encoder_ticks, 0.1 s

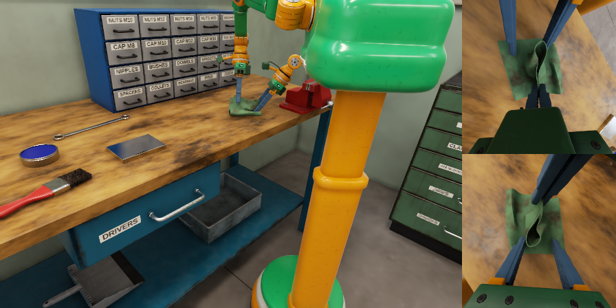R joints 62 -21 -106 53 -102 37 -11, 295 228 897, 1 56 -83, 100 -4 -1, 50. L joints -67 145 9 86 139 -51 -82, 293 305 930, -33 2 -94, -94 -2 33, 3. Torso joints 900. Camera -830 361 1293, 88 -3 -48, -1 -100 4
2750,1811,843,2655,887,2468,1923,50,1288,3702,2146,3028,3634,1470,1119,3,900

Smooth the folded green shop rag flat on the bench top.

2747,1812,838,2661,878,2466,1936,56,1289,3701,2145,3029,3634,1470,1119,0,900
